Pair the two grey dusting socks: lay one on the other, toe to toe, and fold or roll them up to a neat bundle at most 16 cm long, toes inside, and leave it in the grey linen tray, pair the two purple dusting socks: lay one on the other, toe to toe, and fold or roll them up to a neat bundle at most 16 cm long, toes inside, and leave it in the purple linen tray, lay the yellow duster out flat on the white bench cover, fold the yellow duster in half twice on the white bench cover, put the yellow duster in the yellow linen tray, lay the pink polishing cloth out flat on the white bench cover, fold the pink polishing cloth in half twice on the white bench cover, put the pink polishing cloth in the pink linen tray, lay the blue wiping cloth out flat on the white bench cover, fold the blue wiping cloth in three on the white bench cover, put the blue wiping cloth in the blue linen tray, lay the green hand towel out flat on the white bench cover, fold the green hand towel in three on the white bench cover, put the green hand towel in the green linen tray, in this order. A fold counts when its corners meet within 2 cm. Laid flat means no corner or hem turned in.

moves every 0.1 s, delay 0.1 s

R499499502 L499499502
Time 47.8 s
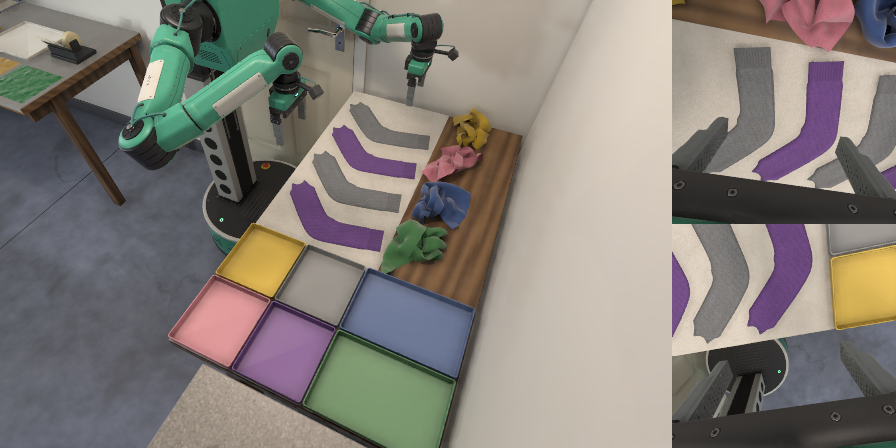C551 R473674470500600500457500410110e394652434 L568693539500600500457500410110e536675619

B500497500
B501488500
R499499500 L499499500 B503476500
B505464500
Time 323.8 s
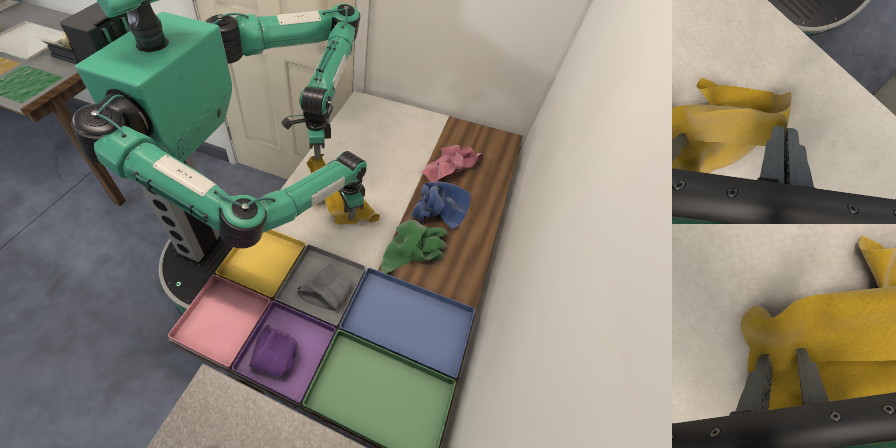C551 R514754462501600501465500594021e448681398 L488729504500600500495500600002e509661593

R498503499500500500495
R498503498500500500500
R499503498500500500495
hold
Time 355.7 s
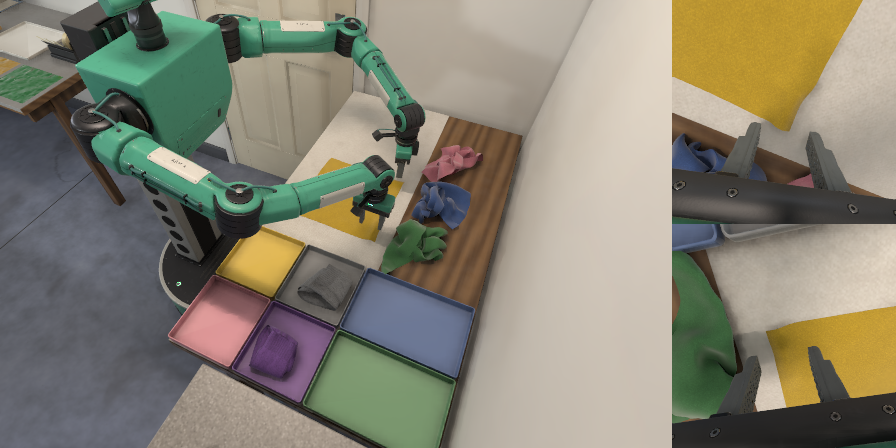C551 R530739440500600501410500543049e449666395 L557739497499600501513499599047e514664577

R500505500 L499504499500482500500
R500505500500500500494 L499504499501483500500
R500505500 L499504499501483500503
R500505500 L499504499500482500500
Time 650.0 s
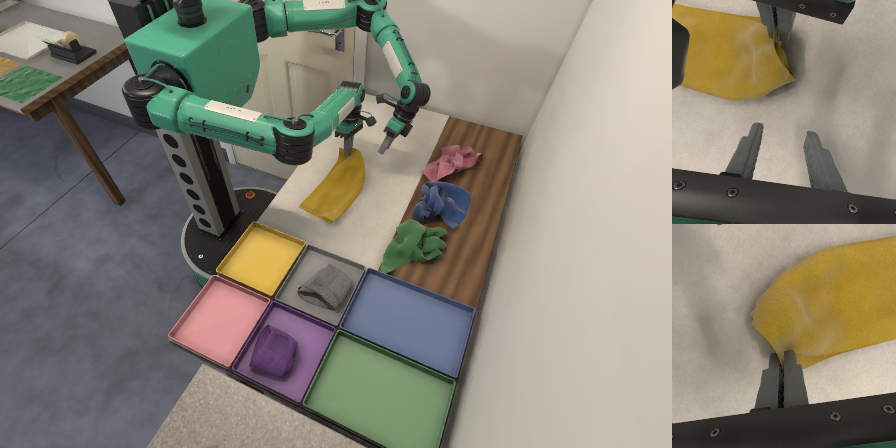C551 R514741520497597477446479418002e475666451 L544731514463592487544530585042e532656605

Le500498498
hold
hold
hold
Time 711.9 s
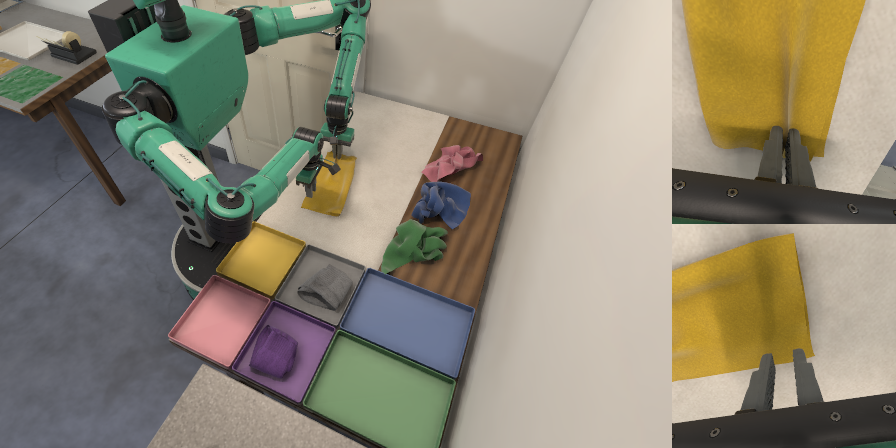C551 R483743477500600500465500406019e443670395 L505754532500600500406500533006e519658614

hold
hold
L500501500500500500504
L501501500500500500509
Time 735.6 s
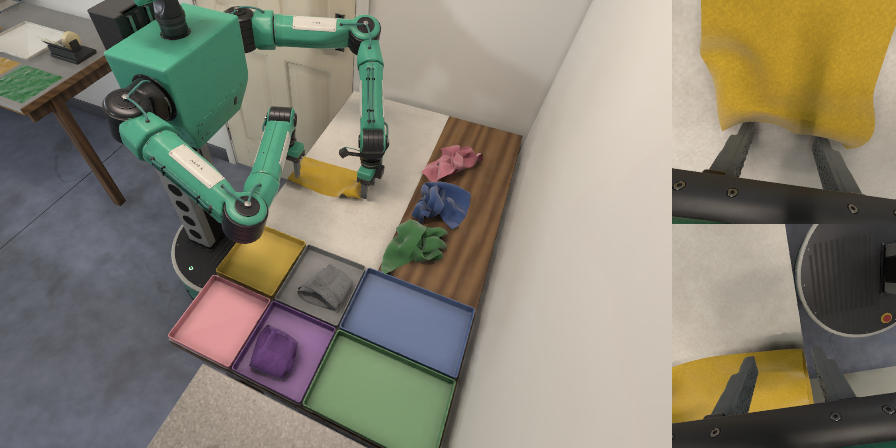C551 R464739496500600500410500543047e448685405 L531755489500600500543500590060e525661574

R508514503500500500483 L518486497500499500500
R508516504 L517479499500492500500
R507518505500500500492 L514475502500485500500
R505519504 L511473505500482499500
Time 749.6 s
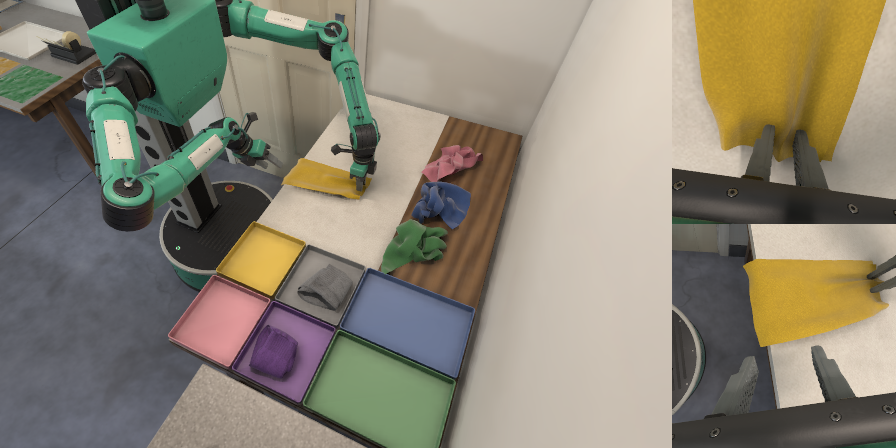C551 R452730495553582522582458461055e389665399 L525754494500600499540501592020e501667578

L501502505501500500495
L501501505
L501501505500500500497
L501501505
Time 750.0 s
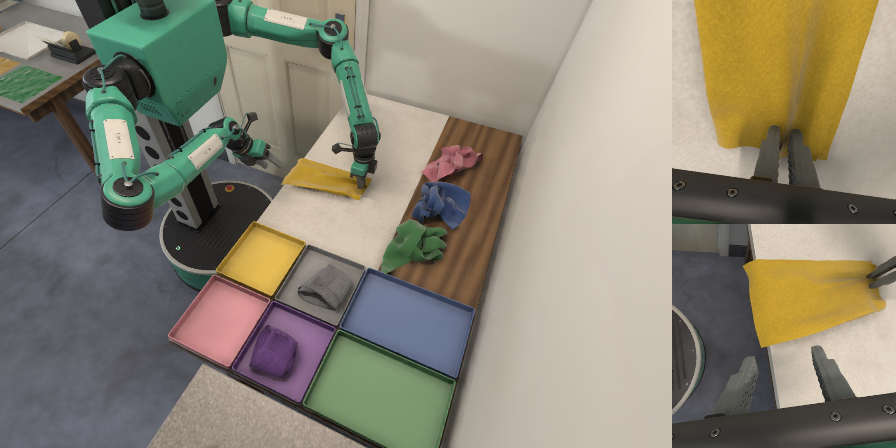C551 R452730495553582522582458461055e389665399 L526754495500600500540500592004e501666579

L501502505500499500505
hold
hold
L500502502501500500497
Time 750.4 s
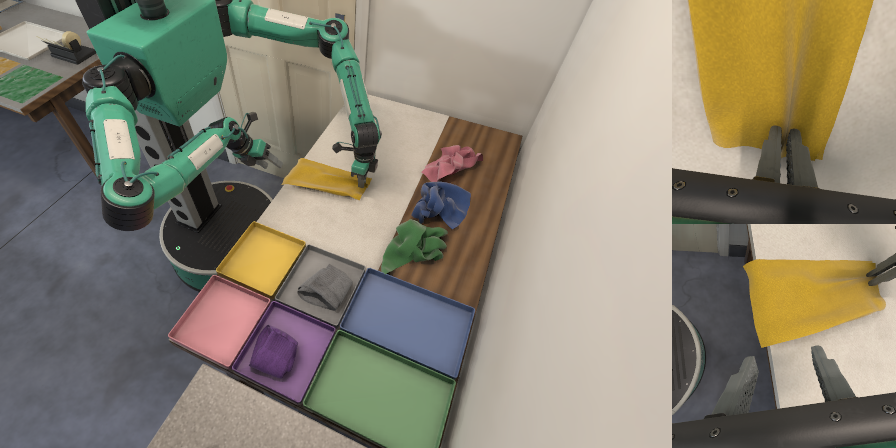C551 R452730495553582522582458461055e389665399 L526754496500600499539501592007e501666580

hold
hold
L499502503500500500506
hold
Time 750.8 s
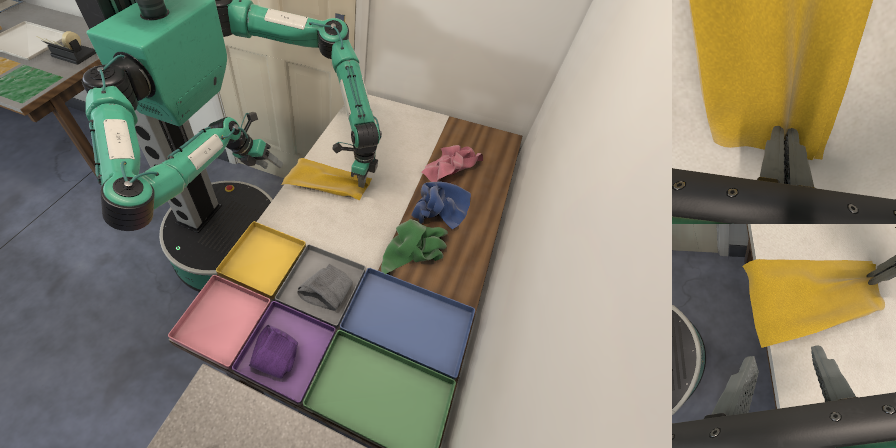C551 R452730495553582522582458461055e389665399 L526754496500600500539500592002e501666580

hold
hold
L499501501500500500504
L499501501500500500509
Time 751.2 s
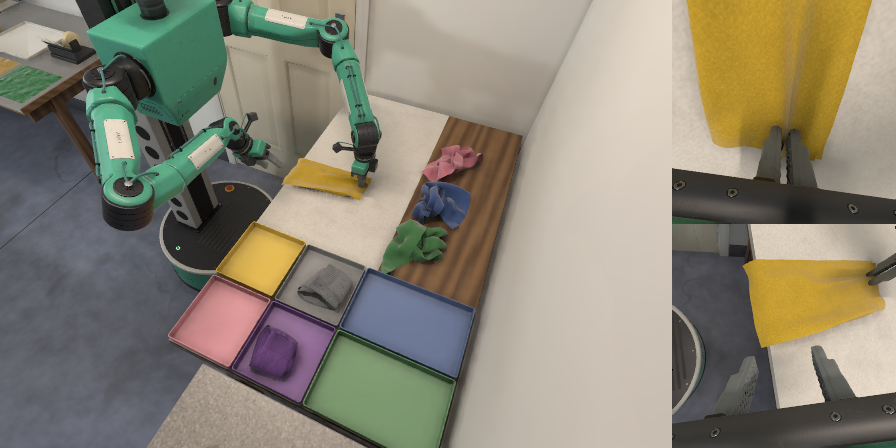C551 R452730495553582522582458461055e389665399 L526754496500600500539500592006e501666580

L498501499
L498501498500500500506
L498501498
L497501498500500500506
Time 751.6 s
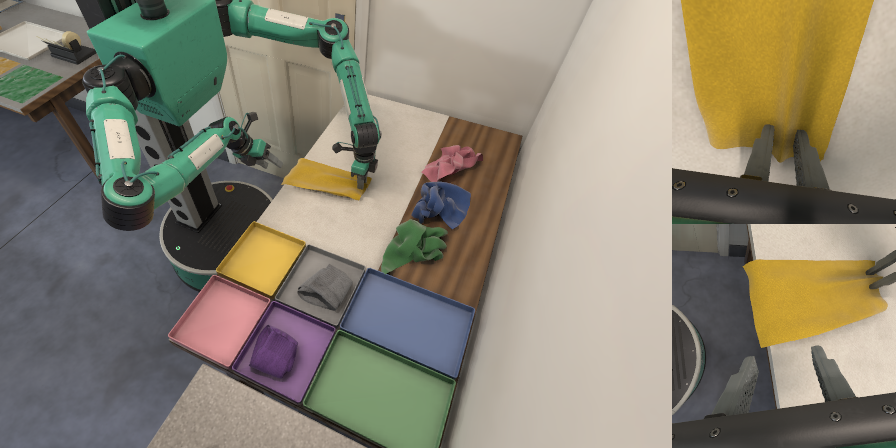C551 R452730495553582522582458461055e389665399 L526754496500600500539500592021e501666580

L497501498
L497501498500500500507
L497501498
L497501497500500500506
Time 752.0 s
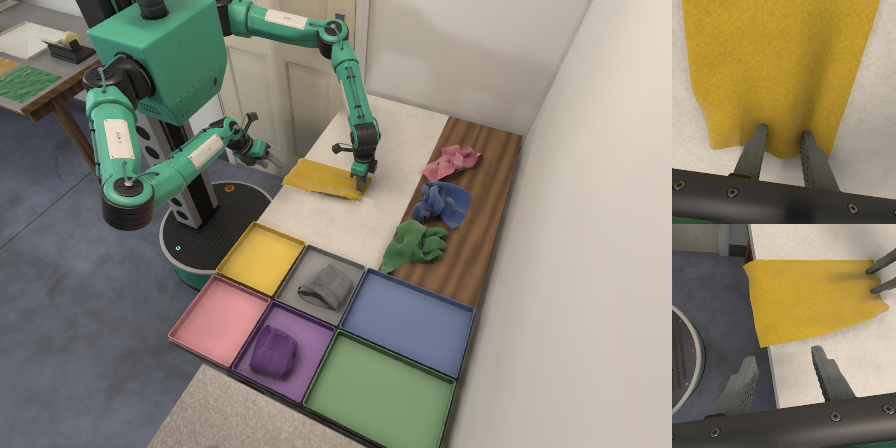C551 R452730495553582522582458461055e389665399 L526754495500600500539500592033e501666579

hold
L497501498500500500505
hold
L498500498499500500506
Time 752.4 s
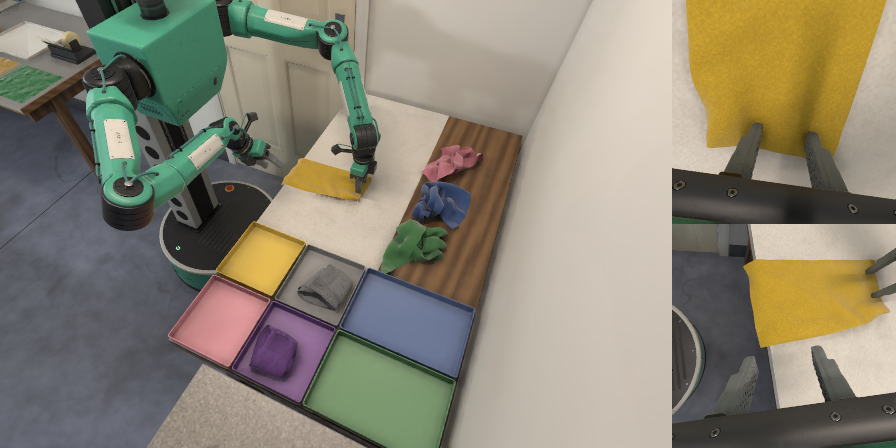C551 R452730495553582522582458461055e389665399 L525754494500600500539500592043e500666578

L498500498497500502500
L498499499494500503507
L498498499494500502500
L498499498495500502508
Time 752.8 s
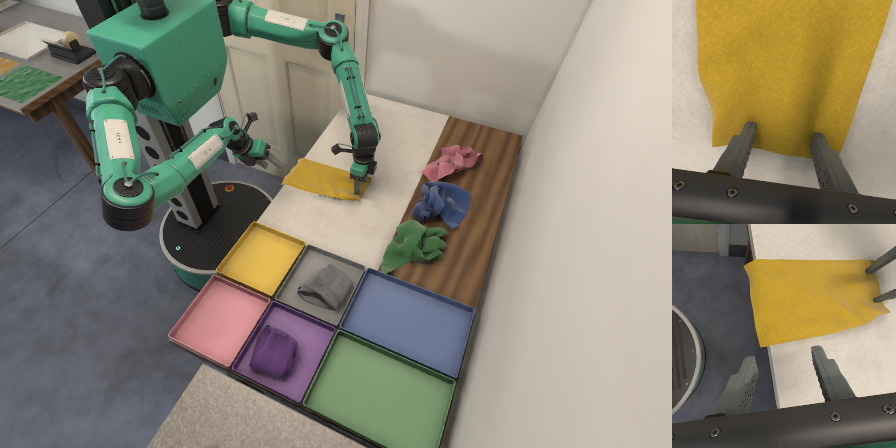C551 R452730495553582522582458461055e389665399 L525754492498600495539506592056e501667580

L497500497498500501500
L497501497500500500508
L496501495
L496501496501499500507
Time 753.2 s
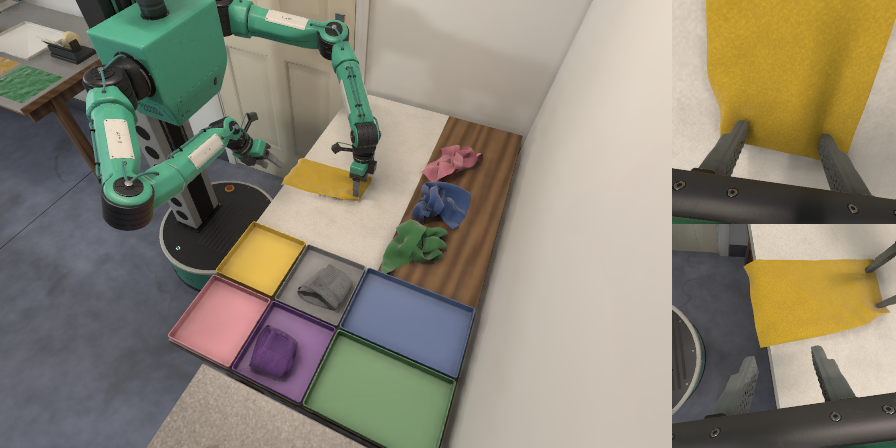C551 R452730495553582522582458461055e389665399 L524754491497600493540507592073e501668580

L496501496
L496501496501500500508
L496501496
L497501497501500500508
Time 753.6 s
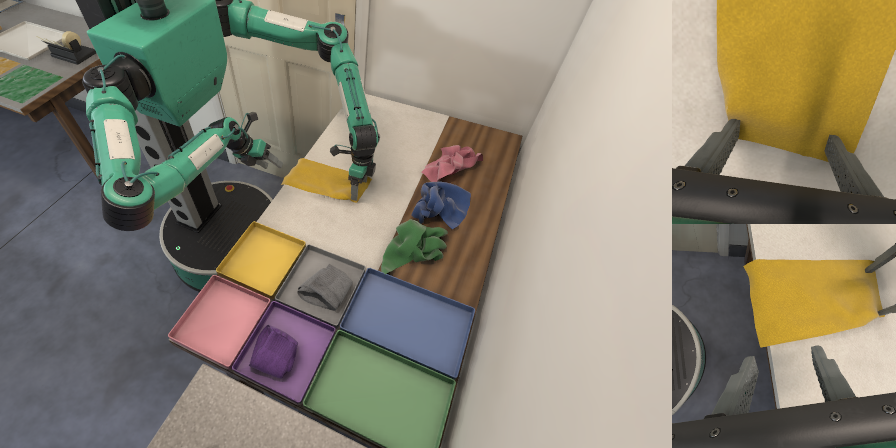C551 R452730495553582522582458461055e389665399 L523754489498600495539506592088e500668577

L497501497
L497501497500500500507
L496500496
L497501497
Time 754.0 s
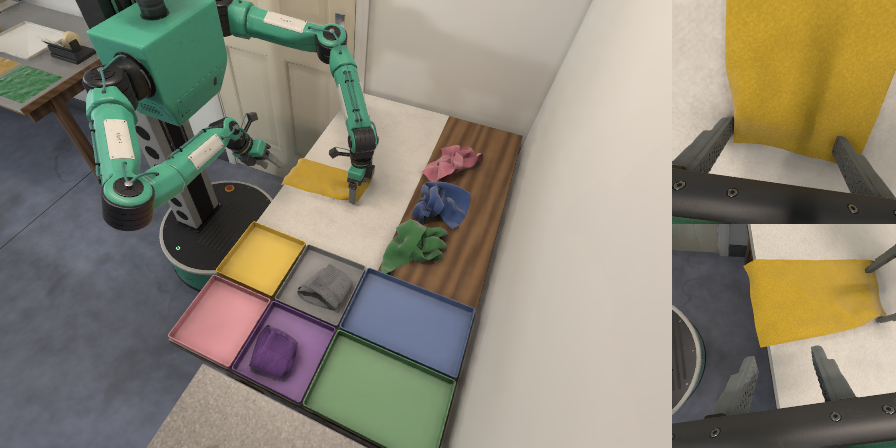C551 R452730495553582522582458461055e389665399 L522754487498600497539504592103e499668574

hold
hold
L499500500499500500500
hold
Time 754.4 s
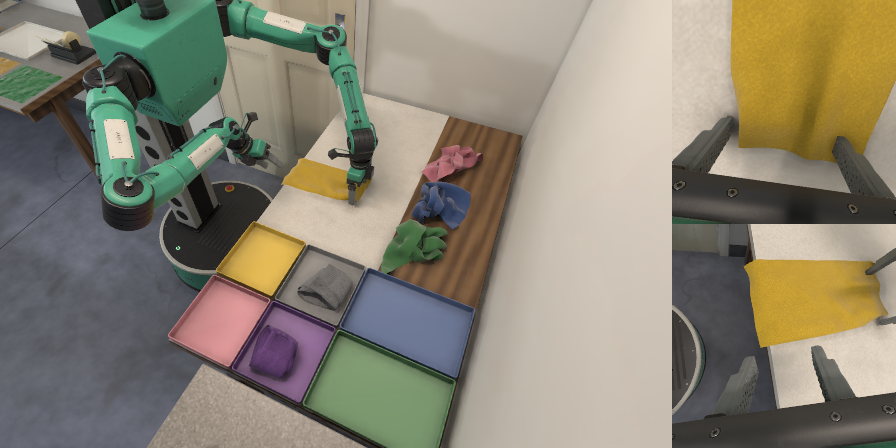C551 R452730495553582522582458461055e389665399 L522754486499600497539503592103e499668573

L499499500
L498492501e501495500
L498483502499500500485e502489502
L498473504e503485506
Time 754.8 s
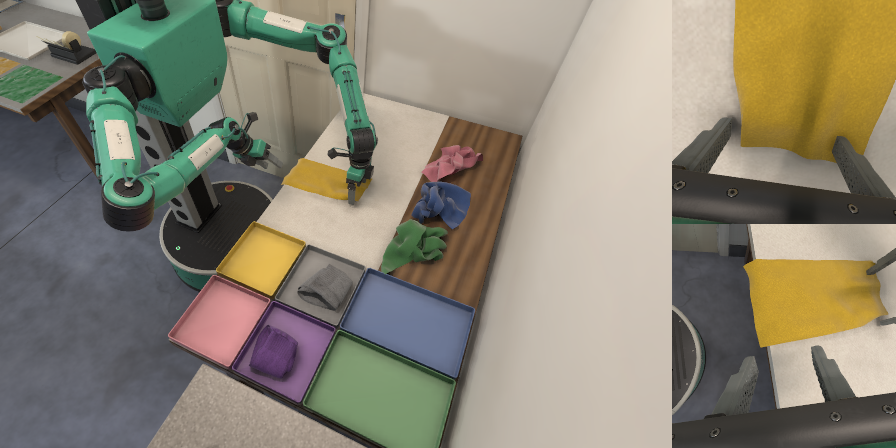C551 R452730495553582522582458461055e389665399 L522752486499600496539504592101e499667573

L497468506500500500479e503484509
L496472508e503486509
L497479507e503488507
L498488505
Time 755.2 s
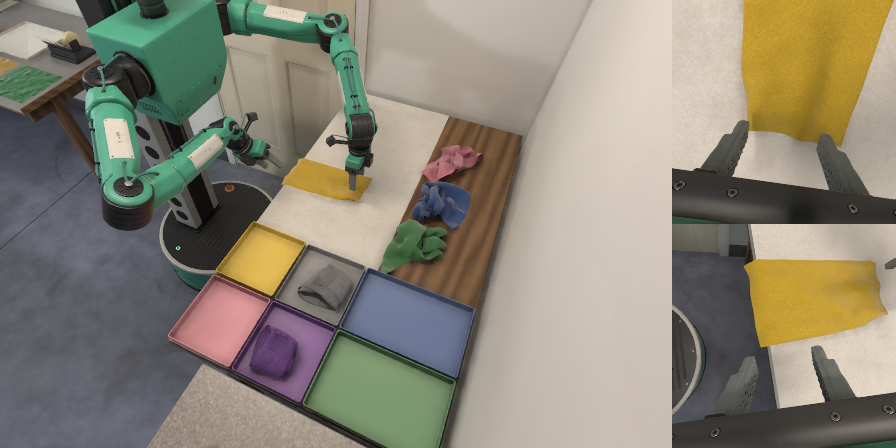C551 R452730495553582522582458461055e389664399 L521741488499600496539504592070e501660577

hold
L500497501
hold
hold
hold
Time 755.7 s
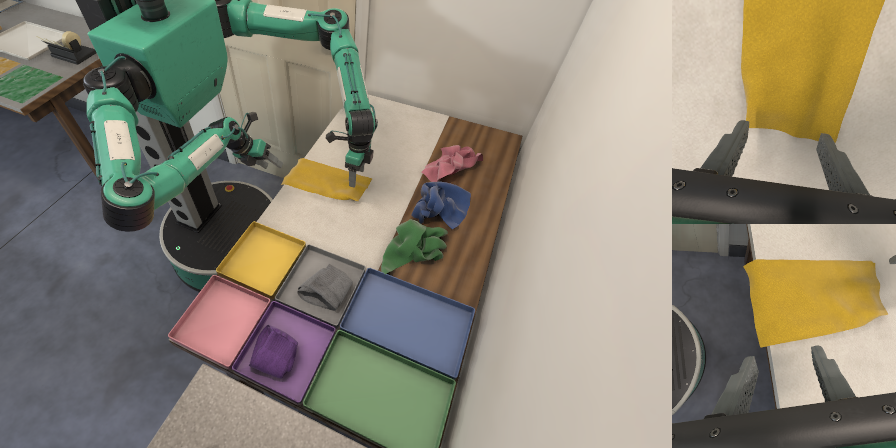C551 R452730495553582522582458461055e389665399 L520739489499600496539504592070e501658579

L499499502
hold
L500499502
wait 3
L495498506497496500500
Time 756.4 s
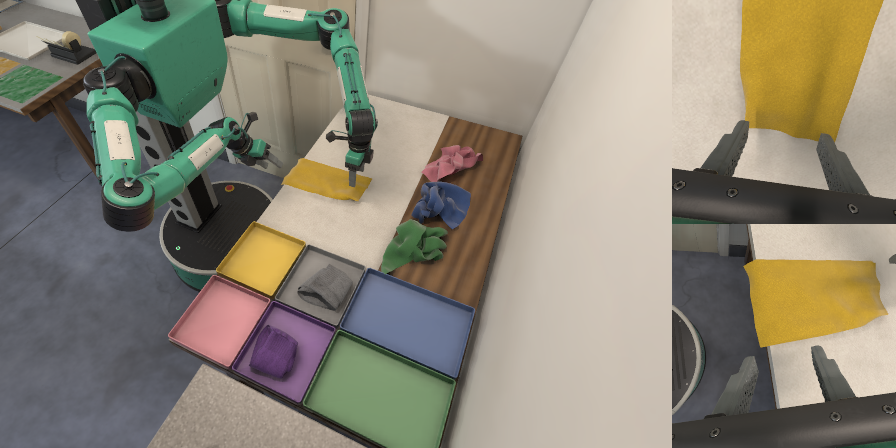C551 R452730495553582522582458461055e389665399 L521739489499600496539504592070e501658579

L491497510495493499503
L488496513494491498500
L487496513493490498495
L487497514493489498500
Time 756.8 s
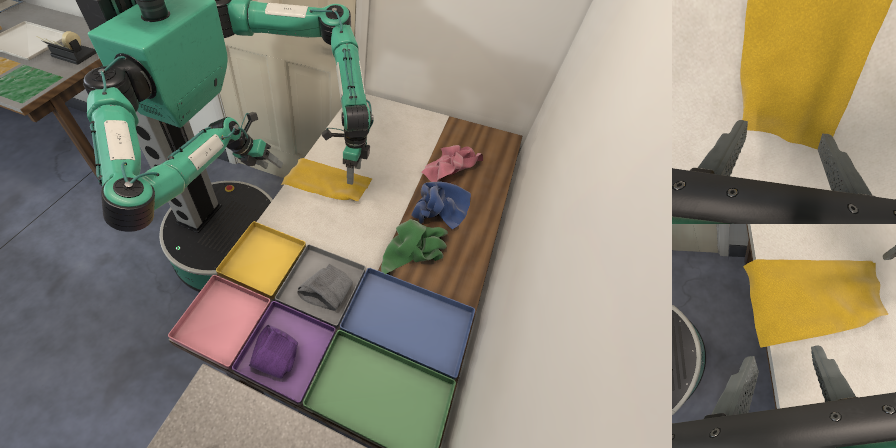C551 R452730495553582522582458461055e389665399 L517738493501599490530509595071e503656589

L487498515492489499500
L485498515492488499500
L484497515491488498500
L482496515491487498500e501494525
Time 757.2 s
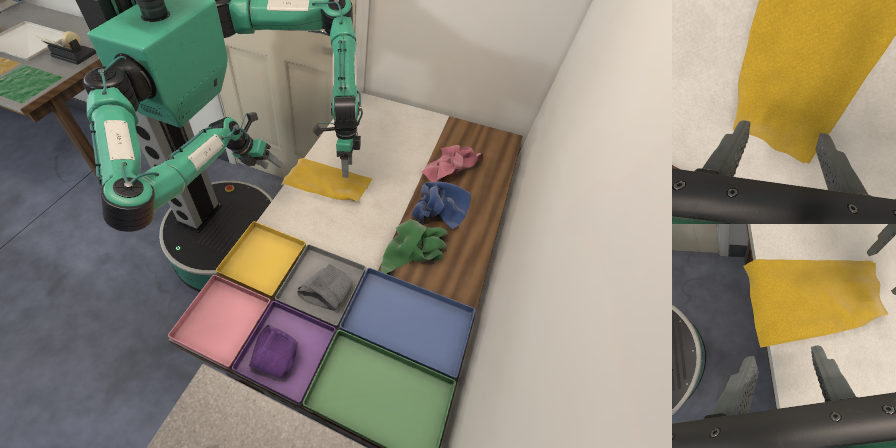C551 R452730495553582522582458461055e389665399 L511737499506598479514520597068e504655601

L482496516491487498497
L481497516491486498507
L480499516490485498500
L480498517490485498500
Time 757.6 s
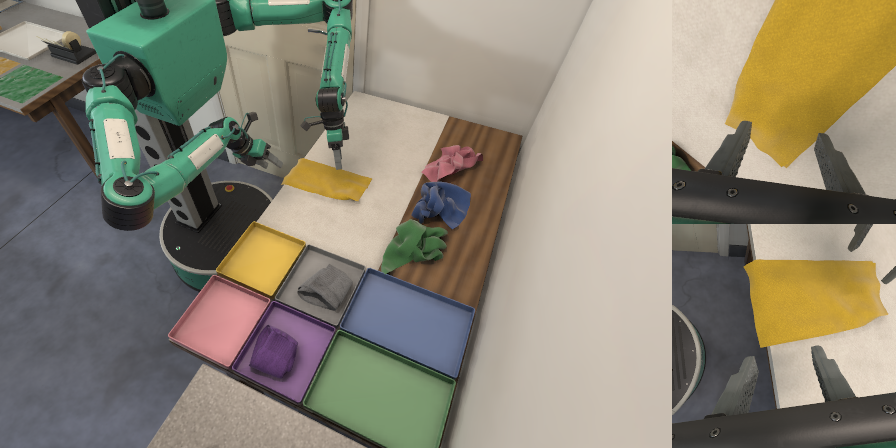C551 R452730495553582522582458461055e389665399 L505736504514594469498531595065e504653609

L479498519490485498500
L479498518489485498500
L478498517489484497503
L478499517490484497500
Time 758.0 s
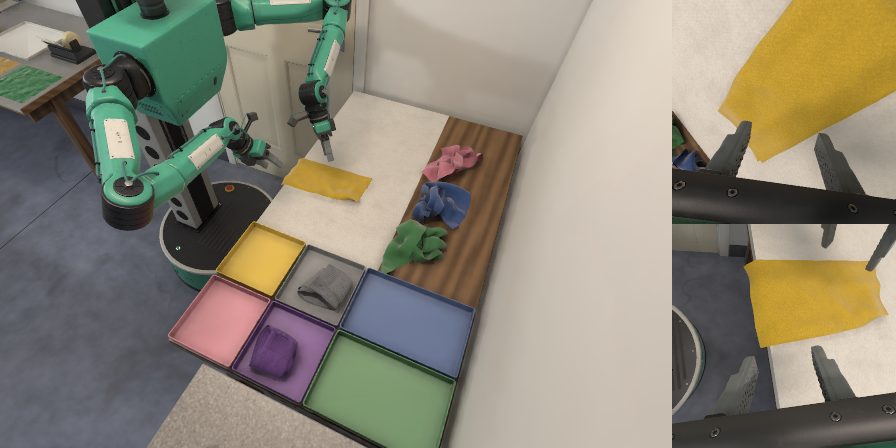C551 R452730495553582522582458461055e389664399 L496736512525588460479545587065e503658620

R499500501499500500500 L477500518490484498494
R498503502497501498500 L476502517489484498500e496524511
R497506505496502497500 L476503516489484497500
R496510507494503496500 L477504515489484497500
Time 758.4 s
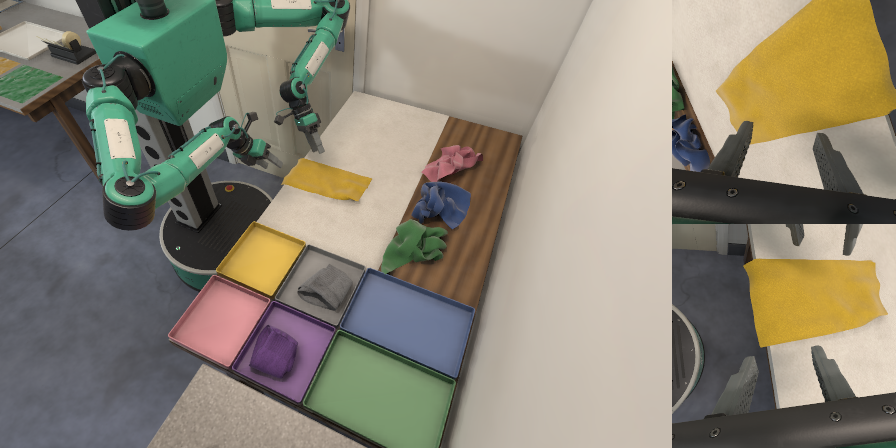C551 R452730495553582521581457462055e390665400 L487736519538580454463559572062e502667626

R496512508492503494500 L478505514489484497500
R496514508491504493500 L479507514490485498500
R497516508490505492500 L479508514490486498503
R498519509489505492500 L480509512491486497500
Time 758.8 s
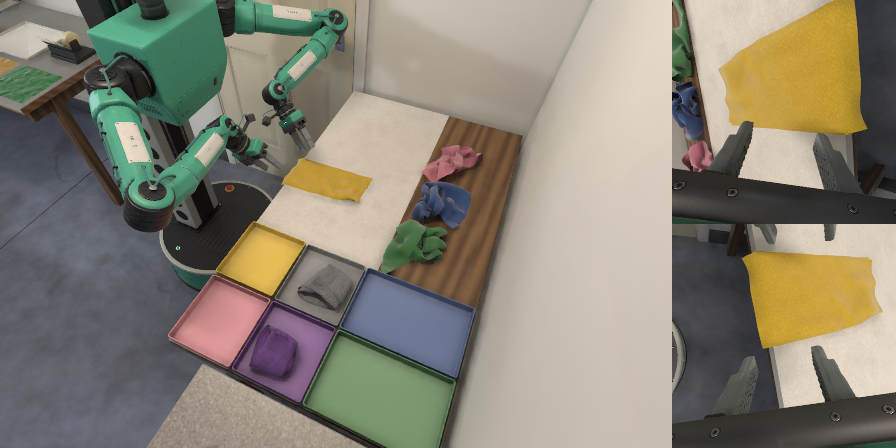C551 R451735498560579510576447463055e397673404 L478738525551571452451570552062e499681627

R499520510489505492500 L481511510491486497494e492534488
R502521511488505492500 L483516510492487499500
R504519511488505491500e527527531 L486514507493490498500
R503518507489505492500 L488516504496495499500
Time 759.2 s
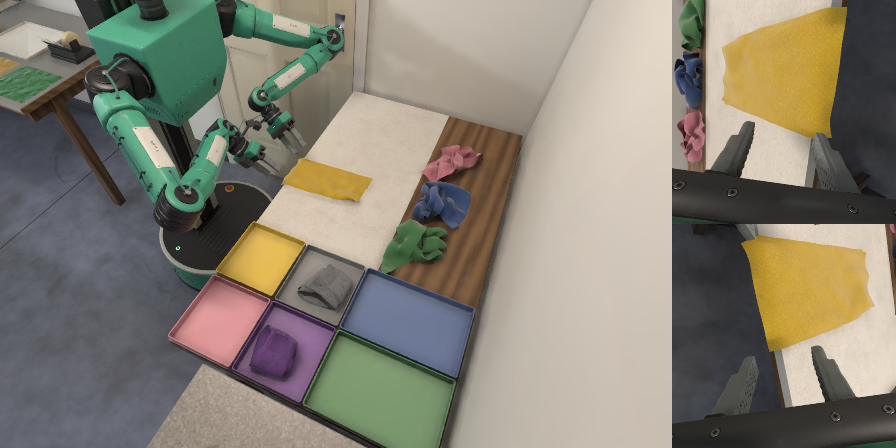C551 R451744502569572493566433467055e408687415 L471743529563563455445577531059e496695623

R503518504490505492500 L489518502
R503517504493504494500 L492519500
R504516505496502497500 L494518498500500500497
R504513504498501499500 L497517497e497507495
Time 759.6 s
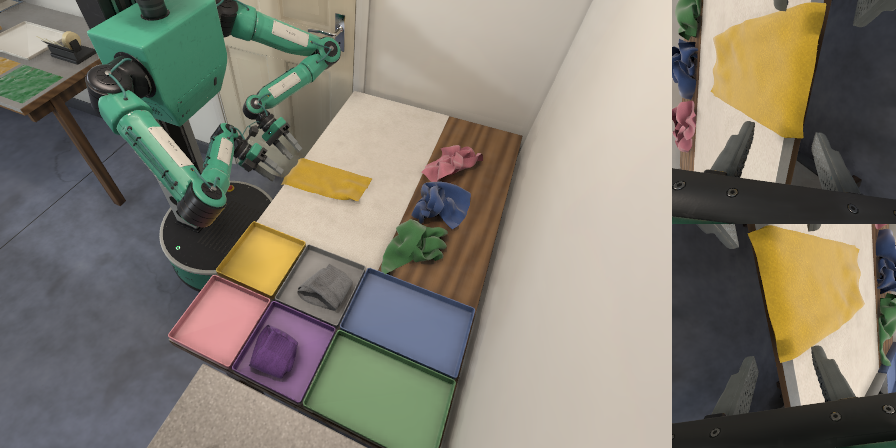C551 R453753505576561478556422473055e416698427 L466751530565561456444579526059e492704621

R504511503 L498515498
R502506501 L499509499
R500502500
hold
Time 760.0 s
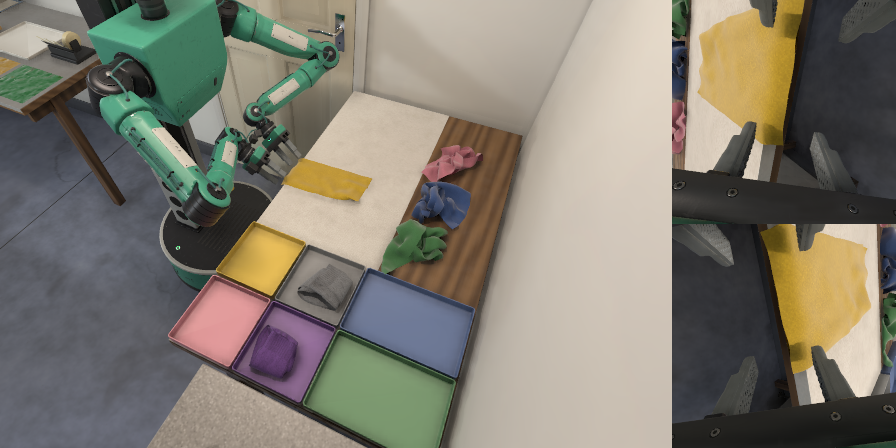C551 R454757505576561477556421474055e416700429 L466757529565561456444579526056e491706620

hold
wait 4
L499499499
hold
hold
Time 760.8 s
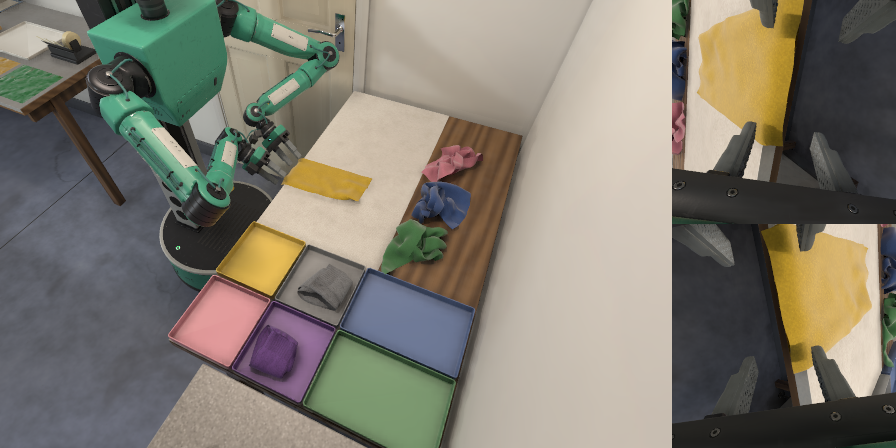C551 R454757506576561477556421474055e416700429 L466756529565561456444579526056e491706620

hold
R507498496e501492497 L506500497
R515498493e501488494 L512500494
R518498491e500488493 L517499492
R516499492e500491494 L515499492
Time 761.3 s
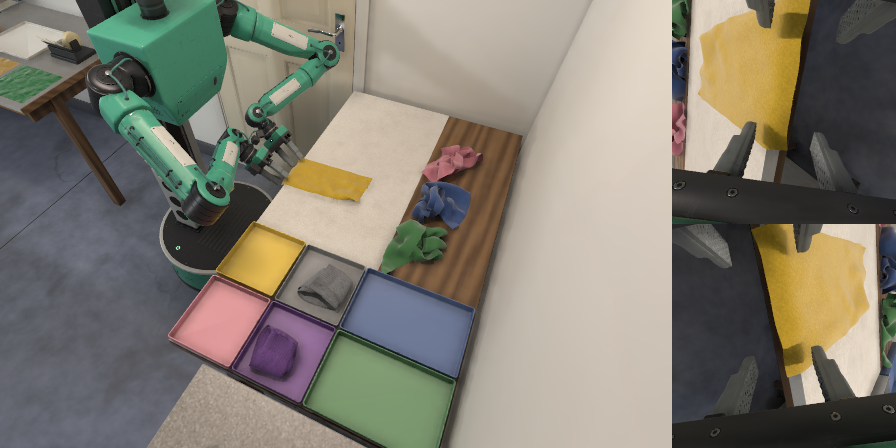C551 R458756504576561477556421474055e417696427 L469757527565561456444579526056e492703620

R512497494 L512497494
R508496496500500500495 L507496497500500499494
R502494499 L502494499
R499493500500500500490 L499492500500500500492
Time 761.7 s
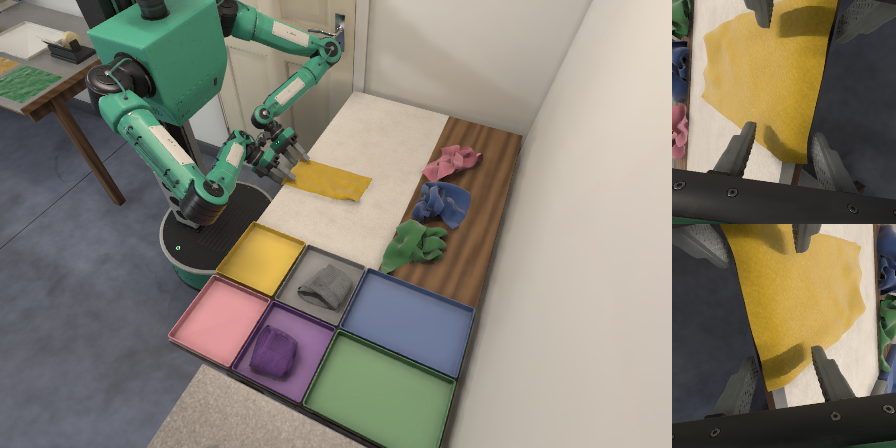C551 R463756501576561477556421474052e417694426 L474756525566561456444579526050e493702620

R497492501 L497492501
R497492501500500499492 L497492501500500500492
R497493501 L497493501
R497494501500500500492 L497494501500500500492
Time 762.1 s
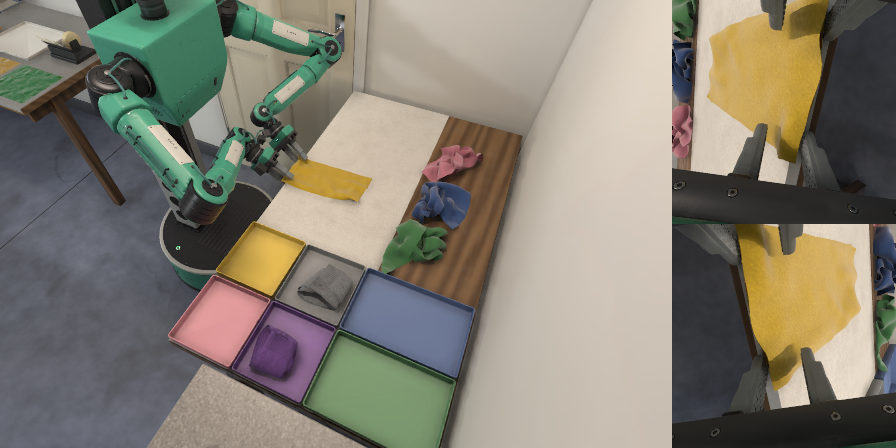C551 R462753502576561477556421474034e417693425 L473753525566561456444579526034e494701620

R496496501 L496496501
L496498501
R497499501
hold
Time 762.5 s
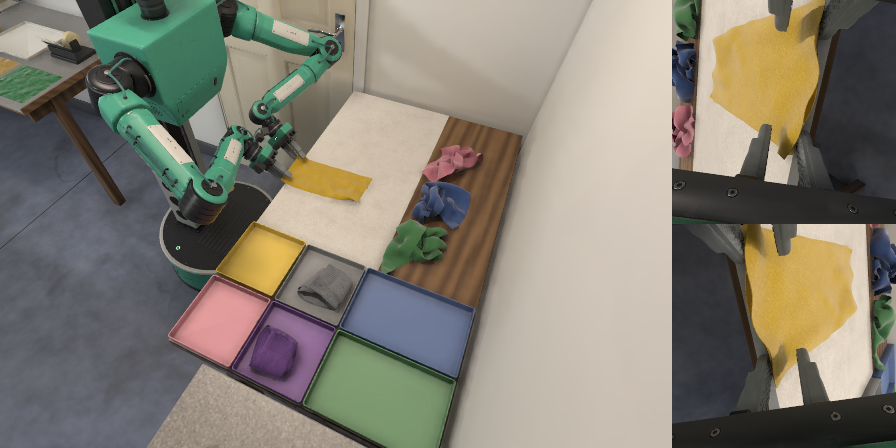C551 R462751502576561477556421474026e417693425 L472752525565561456444579526026e494701620

hold
hold
R499500500500500500503 L497499501
R498500501500500500494 L495500502500500500496
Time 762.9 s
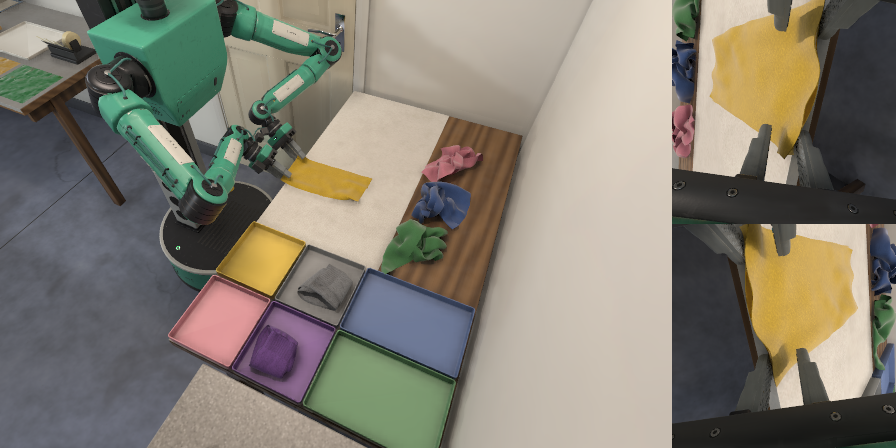C551 R461751502576561477556421474026e417693425 L472752526566561456444579526026e494701620

R497501501 L494501503
R497501501 L495501502
hold
L498500500
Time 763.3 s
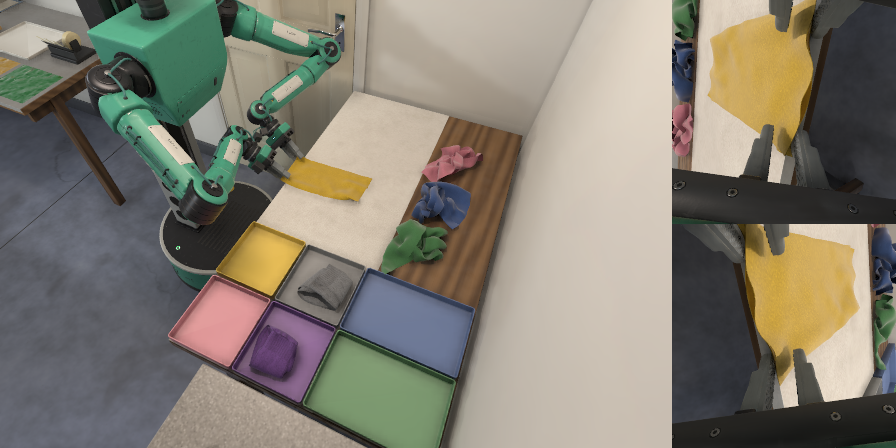C551 R461752502576561477556421474020e417694426 L470752526565561456444579526022e493702620

hold
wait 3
R498500501 L497499501
R497500501 L495499502e501499497
hold
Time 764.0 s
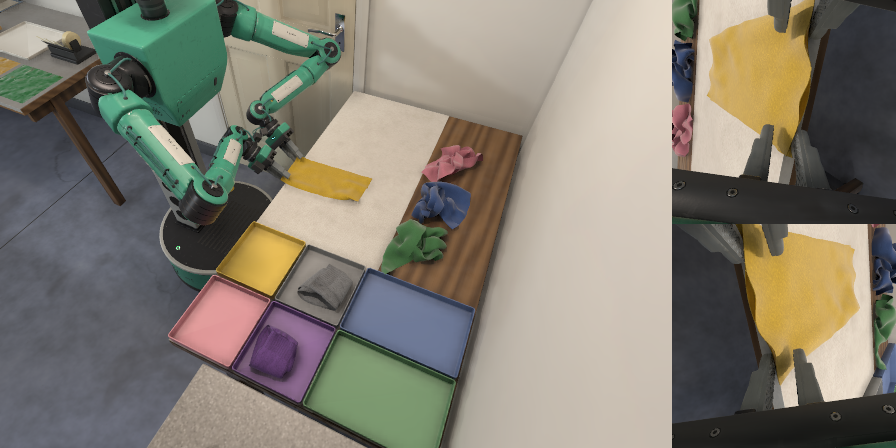C551 R460752502576561477556421474020e417694426 L470752527565561456444579526022e493702620

L498499501
R499499500
hold
L499499500500500499500
L499499500498500494500
L499499500495500489500
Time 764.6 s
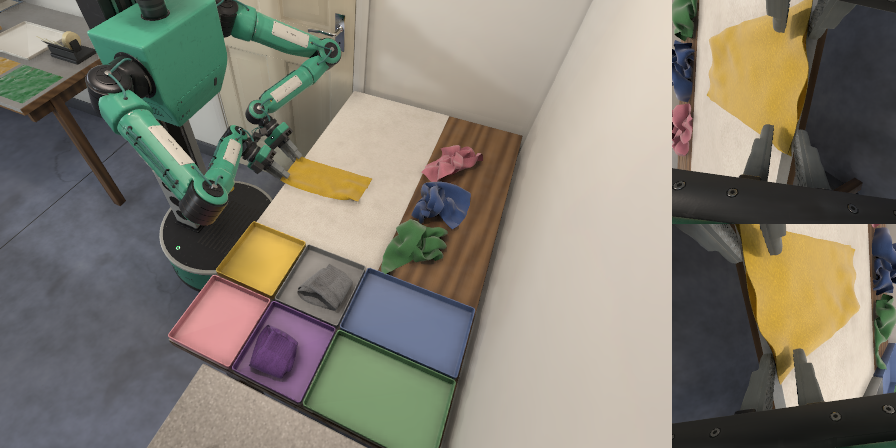C551 R460752503576561477556421474020e417694426 L469752527566560455445579526022e493703619

L499498500493500487500
L498497501493500485500
L498497501493500484500
L497498500493500485500e491515497
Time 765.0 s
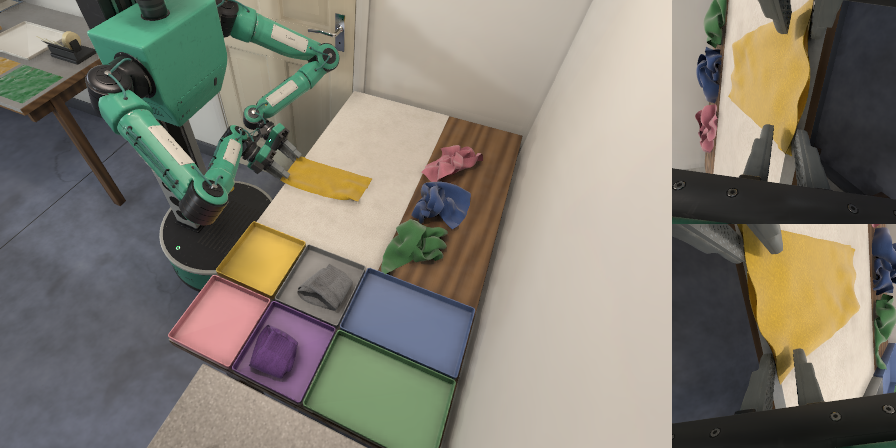C551 R460752503576561477556421474020e417694426 L469752527575544451459589519022e491707618

L498498500493500486500e488518504
L498498501493500487500e486519509
L500499500495500490500e488515509
L502499499497500494500e492509507
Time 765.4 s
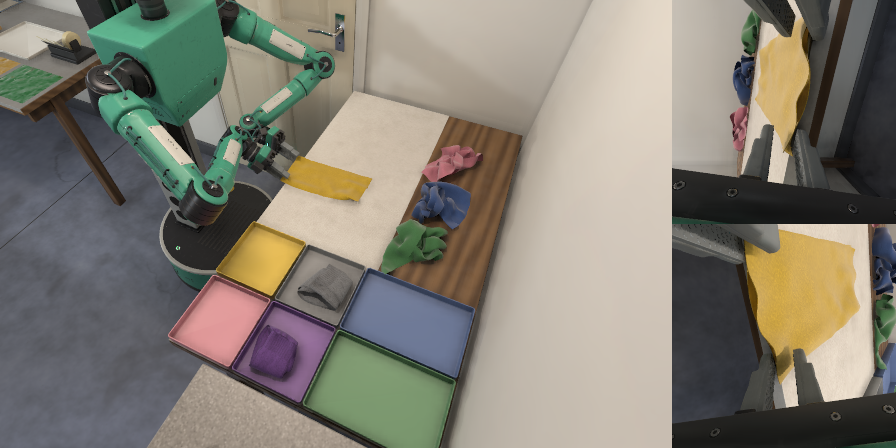C551 R460752502576561477556421474020e417694426 L468751527582523448478597510022e486714619

L504500499499500497500e495505507
L504499499e496504508
L503499499e495504508
L501499499e495504507
